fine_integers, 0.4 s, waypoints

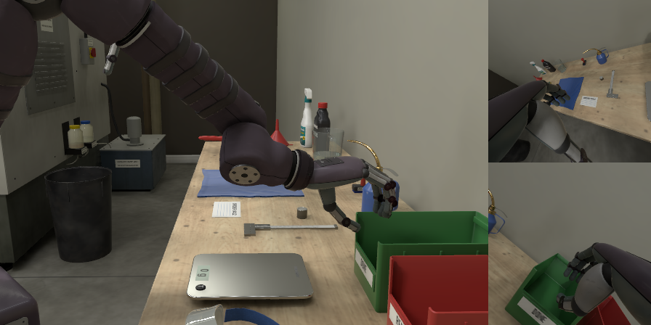R 613 -557 144, 48 -31 -82, 69 -45 57, 34, tips 15 18 139, 21 66 140, 4 67 140, -12 67 136, -27 70 121. L 486 -66 387, 0 0 -100, -100 0 0, 114, tips 15 24 137, 21 -109 141, 4 -109 141, -13 -110 136, -28 -111 118. Camera -43 -901 411, 70 68 -23, 70 -72 0
61322,-55689,14448,22739,12226,3847,3355,1526,1795,13942,2091,6634,14024,405,6667,14046,-1248,6729,13600,-2724,6968,12090,48607,-6590,38663,-22228,22200,26,11420,1505,2438,13741,2105,-10924,14062,403,-10932,14050,-1255,-11000,13594,-2807,-11108,11814

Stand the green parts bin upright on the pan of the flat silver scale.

61838,-56141,13727,22709,12196,3868,3374,1537,1762,13943,2096,6657,14030,408,6686,14017,-1250,6725,13604,-2726,6953,12088,48554,-6555,38693,-22232,22202,10,11420,1505,2438,13741,2105,-10924,14062,403,-10932,14050,-1255,-11000,13594,-2807,-11108,11815
